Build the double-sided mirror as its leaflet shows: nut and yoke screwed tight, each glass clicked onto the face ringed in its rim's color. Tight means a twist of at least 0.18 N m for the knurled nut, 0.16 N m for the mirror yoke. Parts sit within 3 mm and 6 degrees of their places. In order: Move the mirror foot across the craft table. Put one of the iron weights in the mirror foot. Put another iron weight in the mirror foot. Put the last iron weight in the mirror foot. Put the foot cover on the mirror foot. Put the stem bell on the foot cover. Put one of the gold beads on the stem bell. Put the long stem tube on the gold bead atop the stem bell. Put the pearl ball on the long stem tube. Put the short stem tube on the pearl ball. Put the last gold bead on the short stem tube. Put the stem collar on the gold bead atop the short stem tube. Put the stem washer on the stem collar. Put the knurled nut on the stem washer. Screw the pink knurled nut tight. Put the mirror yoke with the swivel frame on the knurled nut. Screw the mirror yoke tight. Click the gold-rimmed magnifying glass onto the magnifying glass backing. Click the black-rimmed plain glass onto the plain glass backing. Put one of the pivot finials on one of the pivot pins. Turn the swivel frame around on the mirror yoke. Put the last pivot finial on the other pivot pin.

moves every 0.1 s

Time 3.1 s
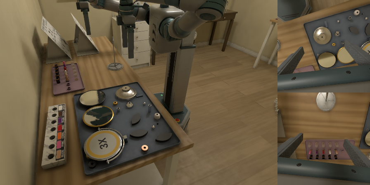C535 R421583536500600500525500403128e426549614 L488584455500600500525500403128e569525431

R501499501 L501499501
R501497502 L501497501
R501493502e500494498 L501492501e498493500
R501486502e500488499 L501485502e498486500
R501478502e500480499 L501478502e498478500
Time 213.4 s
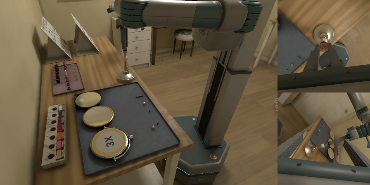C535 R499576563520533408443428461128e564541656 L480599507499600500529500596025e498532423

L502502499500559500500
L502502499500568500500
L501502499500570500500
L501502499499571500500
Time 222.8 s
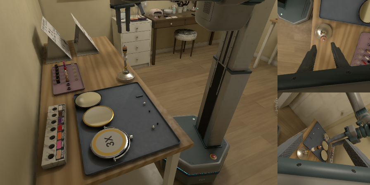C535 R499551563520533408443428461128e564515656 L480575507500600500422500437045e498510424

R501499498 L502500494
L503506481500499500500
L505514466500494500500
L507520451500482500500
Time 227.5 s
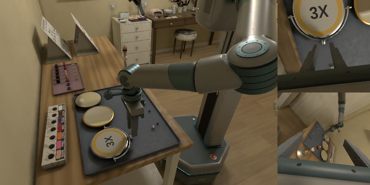C535 R499551562520534408443428461128e564515656 L495640377499600500464500593037e565543338

L500514500496500507500
L500515500496500507500
L499515501497501507500
L499514500498501505500
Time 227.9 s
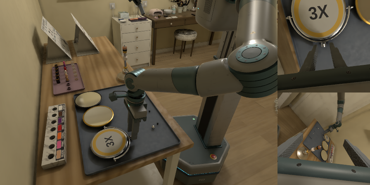C535 R499551563520534408443428461128e564515656 L494646377491599495464501593037e567545338

L500515500499500503500
L501515500
L501511500500500501500
hold
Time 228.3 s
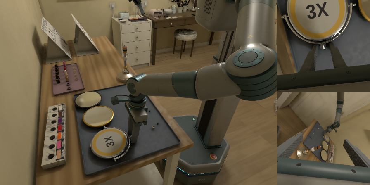C535 R499551563520534408443428461128e564515656 L494650377489599495464501593037e567548339

hold
hold
L501500499500500500463
hold
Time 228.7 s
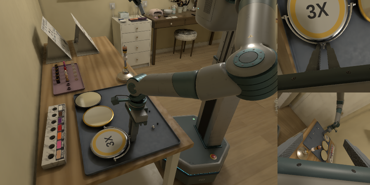C535 R499551563520533408443428461128e564515656 L494650377489599495464501593017e567548339

hold
hold
L501498499501500498500
L501495499502500494500
L501491500504500491500
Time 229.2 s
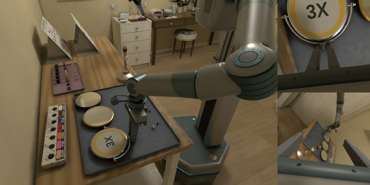C535 R499551563520534408443428461128e564515656 L494650377491600496464501593017e567548339

L502489501505499489500
L500490500504500491500
L497493499503500494500
L493496497501500497500
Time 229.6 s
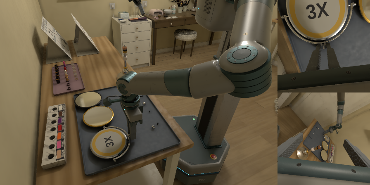C535 R499551562520534408443428461128e564515656 L494647377502600501464500593017e563547340

L491497495
L489498494
L488499495
L490500496
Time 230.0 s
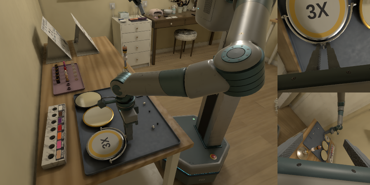C535 R499551562520534408443428461128e564515656 L490647375504600501464500593017e560547342

L493501498499500504500
L497502498
L500501499499500504500
hold
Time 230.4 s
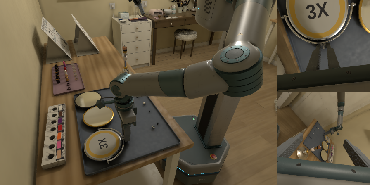C535 R499551563520534408443428461128e564515656 L488647375500600500464500593017e560548342

hold
hold
R501499500 L500499500500500500519
hold
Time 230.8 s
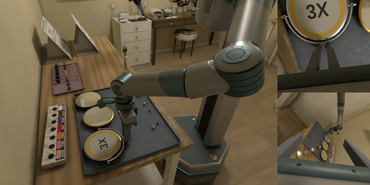C535 R499551563520534408443428461128e564515656 L489647375500600500464500593022e561548342

hold
hold
L502498500
L506487502e501491496
L510476505499501500504
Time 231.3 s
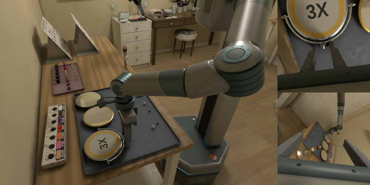C535 R499551563520534408443428461128e564515656 L489647375500600500464500593036e561547341

L510470514494504498500
L508473521488508496511
L501483521479513494500
L495491513471517492509
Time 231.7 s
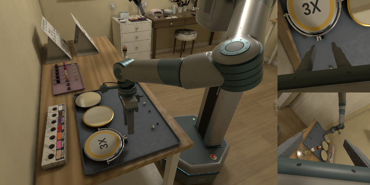C535 R499551562520534408443428461128e564515656 L491638380502599488472512595049e556544343

L491497506465520493500
L489496503462521495508
L488495502462522497500e449512548
L488495503462522500504e447504552
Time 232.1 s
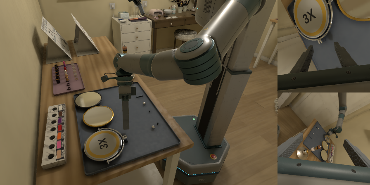C535 R499551563520533408443428461128e564515656 L488637382502586448496552586066e538548356

L486494503462522502500e445495556
L485493504462522505500e445492562
L483492506462522507500e454501564
L482492509464521509500e461508567
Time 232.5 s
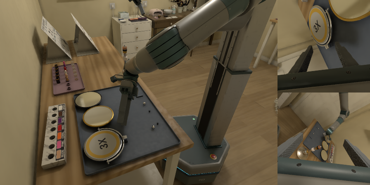C535 R499551563520534408443428461128e564515656 L482635384481555418512584553070e521547376

L481497510471518509500e473516560
L480503509479514508500e483518548
L483510501488508505500
L487515494
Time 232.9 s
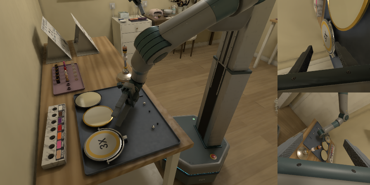C535 R499551563520533408443428461128e564516656 L476636387462527411510596525070e514552393

L493512492
hold
hold
hold
hold
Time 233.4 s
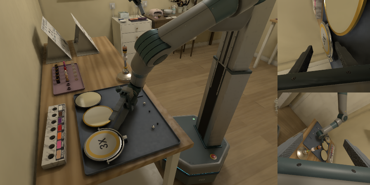C535 R499551563520533408443428461128e564516656 L474639385461526411510597523070e514554394

hold
hold
hold
L502500498
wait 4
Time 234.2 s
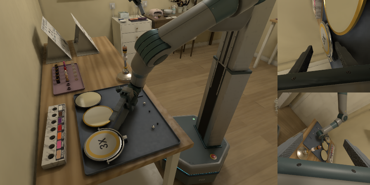C535 R499551563520533408443428461128e564516656 L474639385461526411510597524070e514554394

L500499497
L498499495
L497498493
L498499493
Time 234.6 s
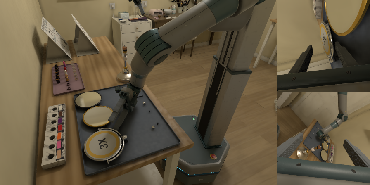C535 R499551563520533408443428461128e564516656 L473639383461526411510597524070e514554393

L498499493
L498500493
L498500493
L498500492
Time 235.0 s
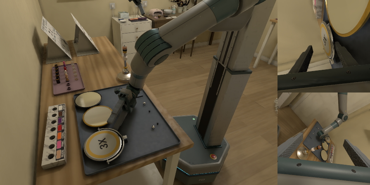C535 R499551563520533408443428461128e564516656 L472639381461526411510597524070e514554392

L498500492
L498500492
L498500493
L498500493
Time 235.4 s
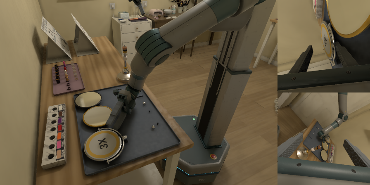C535 R499551563520533408443428461128e564516656 L471639378461526411510597524070e515553391

L498499493
L498499493
hold
hold
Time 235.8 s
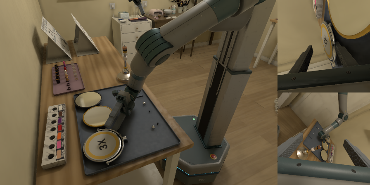C535 R499551563520533408443428461128e564516656 L470639377461526411510597524070e515553390

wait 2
L500499498500499500500
L500499496
L499499496
hold
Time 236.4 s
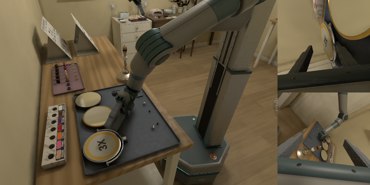C535 R499551563520533408443428461128e564516656 L470639376462526411510597524070e515553390

hold
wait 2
L501500497500499500500
L500500495500498500500
L500500495
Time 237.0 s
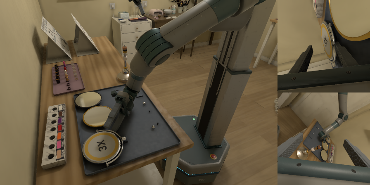C535 R499551563520533408443428461128e564516656 L469639375463526411510597524070e515553390

hold
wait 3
L500500497
L500500496
L501499499
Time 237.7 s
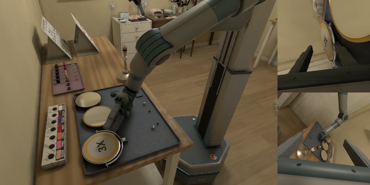C535 R499551563520533408443428461128e564516656 L469639375464526411510597524070e515553390

hold
hold
hold
hold
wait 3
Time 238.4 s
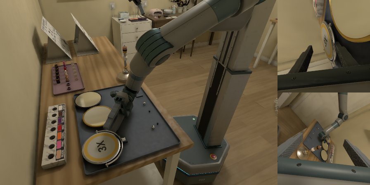C535 R499551563520533408443428461128e564516656 L469639374464526410510597524070e515553390

L501499499500500500460
L501499499500500500460
L501499499500500500460
L501499499500500500470
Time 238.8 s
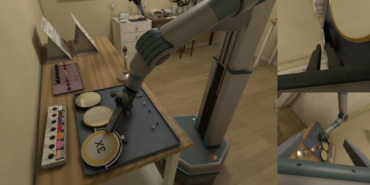C535 R499551563520533408443428461128e564516656 L469639374464526410510597524016e515553390

hold
hold
L501497500
L501487500
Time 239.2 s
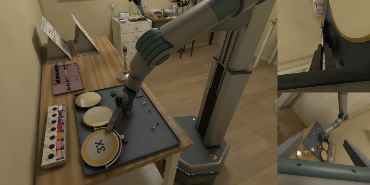C535 R499551563520533408443428461128e564516656 L469639375464526410510597524007e515553390

L501475500
L501469499
L502470499
L502479499
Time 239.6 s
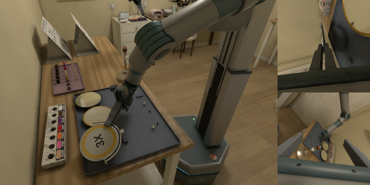C535 R499551563520533408443428461128e564516656 L469630375464526411510596524007e514546386

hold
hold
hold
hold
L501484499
